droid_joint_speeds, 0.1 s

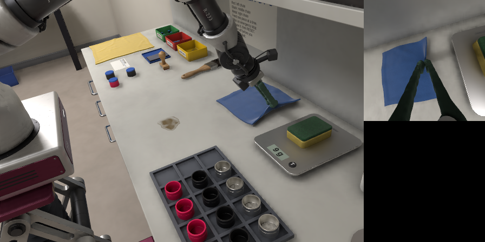R joints 13 62 15 91 12 -4 -21, 743 -4 43, 54 11 -83, 2 -99 -12, 0. Torso joints 330. Camera 264 -644 541, 23 79 -56, 91 -38 -16

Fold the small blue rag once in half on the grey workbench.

[-0.12, -0.07, -0.04, 0.14, 0.03, -0.21, 0.04, 1.00, 0.000]
